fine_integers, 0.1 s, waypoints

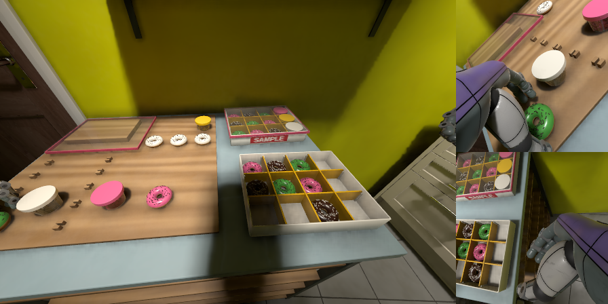R 411 -440 181, -41 68 -61, 81 -3 -59, 39, tips 15 20 124, 21 74 125, 4 74 125, -12 75 122. L 385 450 34, 0 0 -100, -95 31 0, 68, tips 15 -5 124, 24 -88 126, 6 -89 125, -10 -40 66. Base. Camera 221 -6 322, 76 -5 -65, -7 -100 0
41129,-44008,18116,-17834,-13357,-1065,3929,1473,1971,12442,2057,7377,12515,425,7425,12506,-1221,7538,12163,38507,44953,3424,18494,-25360,-7,6824,1509,-522,12401,2373,-8827,12555,642,-8864,12506,-990,-4050,6573,0,0,0

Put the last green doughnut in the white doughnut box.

41103,-43941,18199,-17910,-13409,-1052,3925,1488,1968,12453,2054,7396,12518,426,7411,12528,-1225,7628,12158,38551,44953,2895,18373,-25454,3,6799,1512,-495,12400,2370,-8844,12554,640,-8882,12508,-990,-3987,6505,25,-26,3
